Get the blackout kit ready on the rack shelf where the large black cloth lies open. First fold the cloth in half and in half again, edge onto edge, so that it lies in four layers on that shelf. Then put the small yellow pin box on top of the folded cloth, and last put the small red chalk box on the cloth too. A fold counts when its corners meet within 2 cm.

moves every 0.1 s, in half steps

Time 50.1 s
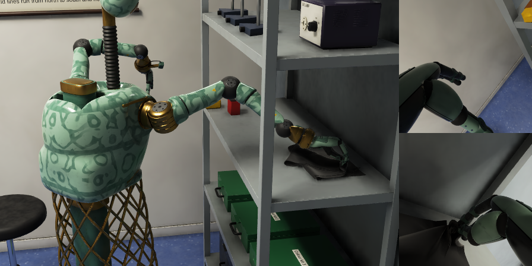C521 R608659611555584498577449461000t514544600i519551606m502539602e522608637 L446640754500600500499500400081t513510603i518411604m503411605e390591718

R513502505t503518489i498476489m501498499
Rt500496500i499492496m500508502
Rt499480504i499504499m500516503
Rt499477504i499505499
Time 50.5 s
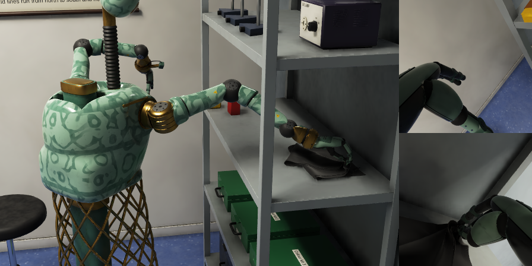C521 R610660612554584498577450460000t514540601i518552606m503544603e522610637 L446640754500600500499500400081t513510603i518411604m503411605e390591718

Rt498476504i499506500m501516503
Rt499490501i500504500m501506501
Rt500498500i500501500m501502500
R498496500t500501500i500502500m500501500
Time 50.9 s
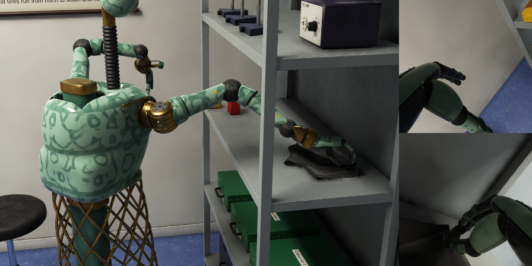C521 R610659612554584498577449460025t513520605i518557605m503558605e522610637 L446640754500600500499500400081t513510603i518411604m503411605e390591718

R503486495m500501500
R504472493t500499500
R483462504
R455460519500496502500
